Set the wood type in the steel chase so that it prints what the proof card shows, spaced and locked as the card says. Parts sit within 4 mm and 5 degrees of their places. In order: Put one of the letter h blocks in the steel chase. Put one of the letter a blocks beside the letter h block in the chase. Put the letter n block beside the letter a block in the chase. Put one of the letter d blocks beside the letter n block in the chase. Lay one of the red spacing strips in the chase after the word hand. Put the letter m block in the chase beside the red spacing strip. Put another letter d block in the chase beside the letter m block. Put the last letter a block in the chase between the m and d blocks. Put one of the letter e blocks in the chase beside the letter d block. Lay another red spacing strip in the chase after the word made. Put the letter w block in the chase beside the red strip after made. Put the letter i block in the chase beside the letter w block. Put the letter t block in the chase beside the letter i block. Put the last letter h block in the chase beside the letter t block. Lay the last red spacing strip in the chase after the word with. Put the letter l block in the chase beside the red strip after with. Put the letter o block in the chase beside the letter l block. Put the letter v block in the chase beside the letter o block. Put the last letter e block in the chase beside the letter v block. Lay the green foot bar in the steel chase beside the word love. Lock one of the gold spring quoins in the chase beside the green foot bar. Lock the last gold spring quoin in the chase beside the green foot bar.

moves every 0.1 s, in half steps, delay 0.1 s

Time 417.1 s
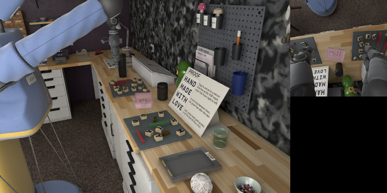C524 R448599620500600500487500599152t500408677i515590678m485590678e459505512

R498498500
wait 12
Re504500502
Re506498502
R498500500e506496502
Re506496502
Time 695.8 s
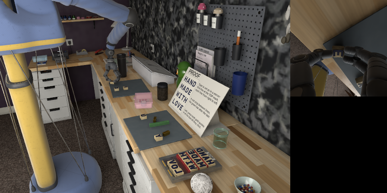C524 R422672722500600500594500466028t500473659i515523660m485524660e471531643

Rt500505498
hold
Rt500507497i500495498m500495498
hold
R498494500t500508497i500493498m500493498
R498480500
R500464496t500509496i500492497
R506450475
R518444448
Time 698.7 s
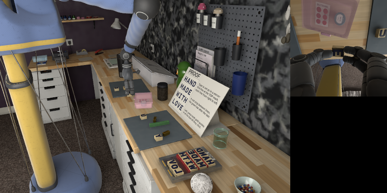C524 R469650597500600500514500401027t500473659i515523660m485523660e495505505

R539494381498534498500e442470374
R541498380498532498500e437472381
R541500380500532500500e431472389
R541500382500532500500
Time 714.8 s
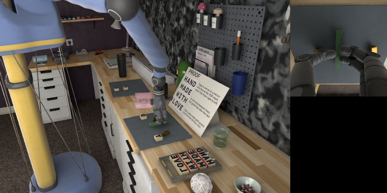C524 R514668540500600500527500404008t500482659i515513660m485513660e476502474

R500446454500502500500
R502456420500512500500
R504472393500524502500e454472445
R505484381500540502500e454480451
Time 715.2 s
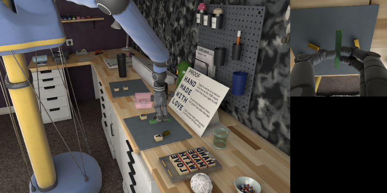C524 R514660527500600500520500402008t500482659i515513660m485513660e469497466

R509490383500554500500e454488455
R505492383500560502500e459488461
R503490383500562502500
R505490383498560500500
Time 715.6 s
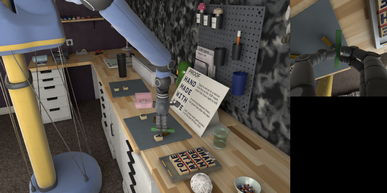C524 R516658497498600501473501404008t500482659i515513660m485513660e456492452

R505492379498560500500
R505494381500560500500
R509492383500560500500
R507496383500560500500
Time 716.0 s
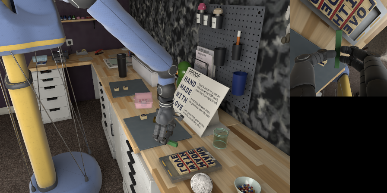C524 R518657471498600502433500426008t500482659i515513660m485513660e448490446

R505504387500560500500
R505520409500552500500
R505532439500544500500
R504532472500532500500
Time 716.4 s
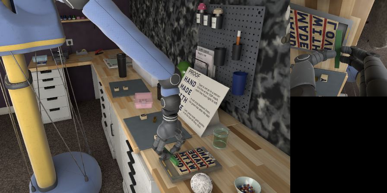C524 R520662450498600504409500459008t500482659i515513660m485513660e448492446

R499524492500520498500
R496514500498510498500
hold
hold
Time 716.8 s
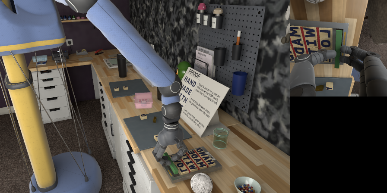C524 R520666449499600503405500468008t500482659i515513660m485513660e449494448

R498496500
hold
hold
hold
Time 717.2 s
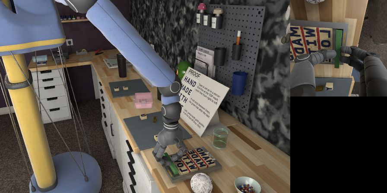C524 R520666449499600503405500468008t500482659i515513660m485513660e449494448

hold
R496496502
Rt500510494i500491495m500494497
R498496502
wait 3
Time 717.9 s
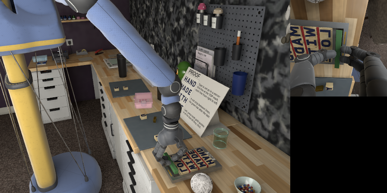C524 R520666449499600503405500468008t500482659i515513660m485513660e449494448

R496504502
R494514502e521512518
R496512498
R502502496
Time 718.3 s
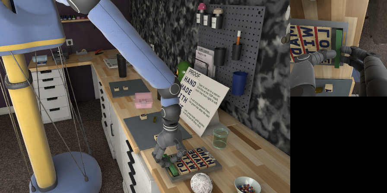C524 R519669449499600503405500468008t500482659i515513660m485513660e451495449

R498498494
R500498494
R500500496
R498502498
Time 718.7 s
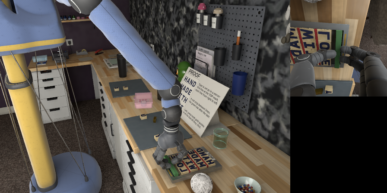C524 R520669448499600503405500468008t500482659i515513660m485513660e452495450

hold
R498500498
hold
hold
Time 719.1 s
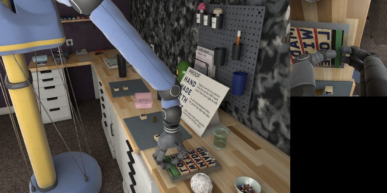C524 R520670448499600503405500468008t500482659i515513660m485513660e452496450

R496498500
R496498502498500498500t500508496i500493497m500496499
R494498502t500503499i500498499m500498500
Rt500499500i500501500m500501500
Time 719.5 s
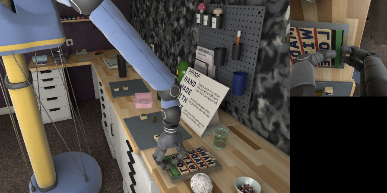C524 R520671448500600502405500468008t500482660i515513661m485513660e452495450

R496496500t500497500i500502500m500502500
Rt500496500i500504500m500504500
Rt500497500i500505500m500505500
Rt500500499
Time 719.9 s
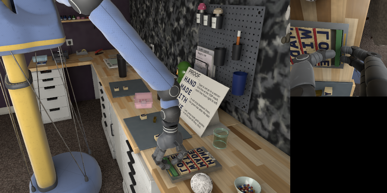C524 R520670448500600502405500468015t500479660i515516660m485516660e452495450

R498496502500500498500t500500499i500504500m500504500
R498492500503500484500t500498499i500504500m500504500
R502486500506500469500
R510480503509500463500t500490501i500511500m500511500
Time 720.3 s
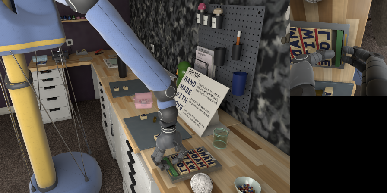C524 R521670448511599504406511468020t500477659i515521660m485521660e446493445

R519480509511500467500t500485504i500518506m500518506
R517490509508500479500t500485506
R513500509t500490504
R517502509
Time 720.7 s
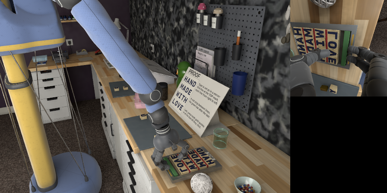C524 R525668450526596509409527469053t500462664i515537666m485537666e443491443

R519498509500500498500i500501500m500501500
R515496507
R510494505
hold
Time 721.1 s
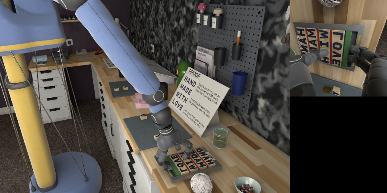C524 R529668451526596509409528469055t500460664i515538666m485538666e444492444

hold
hold
R500496502
R502496502
hold
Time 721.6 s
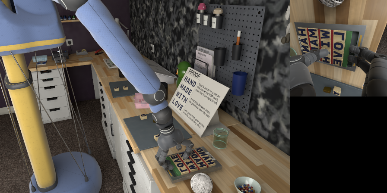C524 R529668451526596509409528469056t500460664i515539666m485539666e444492444

hold
R494496500
R488492499
R490480499
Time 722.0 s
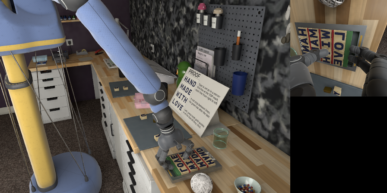C524 R529668451526596509409528469056t500460664i515539666m485539666e444492444

R492464503
R490452523
R486448547t500502498i500496494m500496494
R482458580500504502500t500513495i500488494m500488494
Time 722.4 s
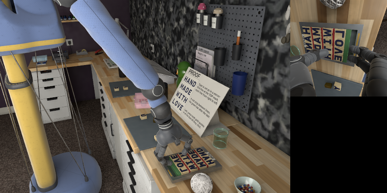C524 R527660455527596509409528469056t500460664i515539666m485539666e438486440

R480472602498506504500t500512495i500488495m500488495
R481482614498510506500i500490498m500490498
R481488616499514510500
R477492616499514510500t500501500i500495500m500495500
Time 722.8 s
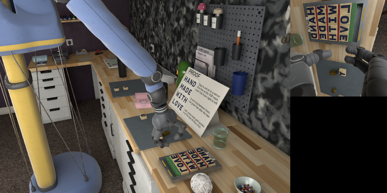C524 R524655473525597507407526473032t500472659i515527660m485527660e438486440

R475496616497514510500t500503500i500496500m500496500
R473496616497514510500i500500499m500500499e557520538
R473496618499514510500t500506498i500499499m500499499e557522542
R472496629499516512500t500499500i500499500m500499500
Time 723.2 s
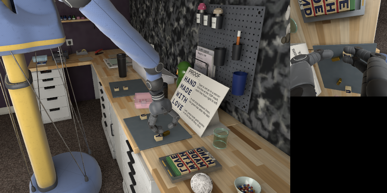C524 R518655500518598502403518485025t500475659i515523660m485523659e449491447

R473502620499516512500t500501499i500497500m500497500
R475504616499516510500t500501501i500499501m500499501
R473504618499516510500t500503499i500499499m500499499
R473508616499514512500t500501501i500500501m500500501e568532569
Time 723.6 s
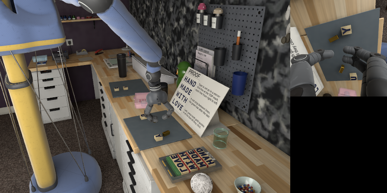C524 R512655528510599500401510497021t500477658i515521660m485521660e463498459

R474514610501514512500e566532573
R481522592501512510500t500500501
R485530565501510508500
R491528537500508506500
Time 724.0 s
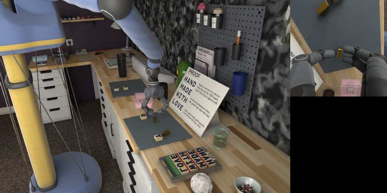C524 R508660549502600500400502507021t500477659i515521660m485521660e474505473

R497522514500506502500
R498514504
hold
hold
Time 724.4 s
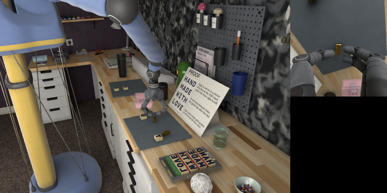C524 R507665553500600500401500511021t500477659i515521660m485521660e476508476

hold
R500510502500506500500
R500524502500512500500
R498524502
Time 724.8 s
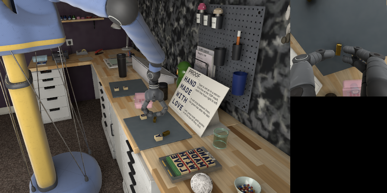C524 R508668553500600500401500515021t500477659i515521660m485521660e477509477

R498518500500504500500
R498508498
R498502500
hold
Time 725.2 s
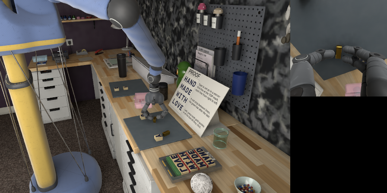C524 R508671553500600500401500517021t500477659i515521660m485521660e477511478

R498498500
Rt500504500i500495500m500495500
Rt500505500
Rt500505500i500494500m500494500
Rt500504500i500494500m500494500
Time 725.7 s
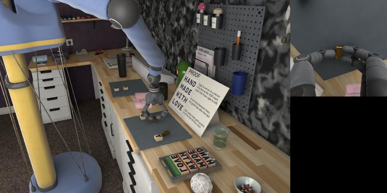C524 R508671553500600500401500517014t500480659i515518661m485518661e477511478

Rt500503500i500494500m500494500
Rt500503500i500500499m500499500
Rt500502498i500498498m500498498
Rt500505496i500495497m500495497
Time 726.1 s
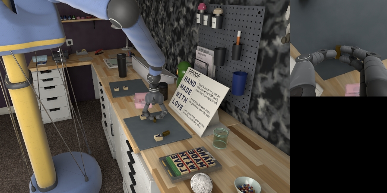C524 R508671553500600500401500517008t500483660i515514661m485514661e477511478

Rt500507494i500492496m500492495
Rm500493496
Rt500509495m500492496
R498496500
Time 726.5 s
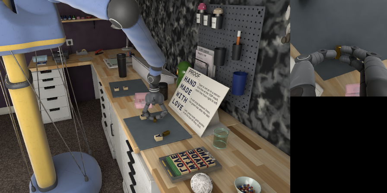C524 R508671553500600500401500517008t500483659i515514660m485514660e477511478

hold
hold
R498478502
R498458498
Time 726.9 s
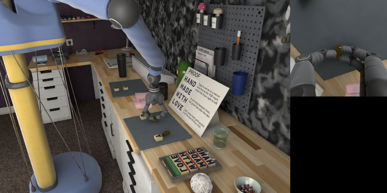C524 R508670553500600500401500517008t500483659i515514660m485514660e477510478

R502446476
R504446446500498500500e472460454
R509456411500496500500e462458445
R513468387500494500500e451460438
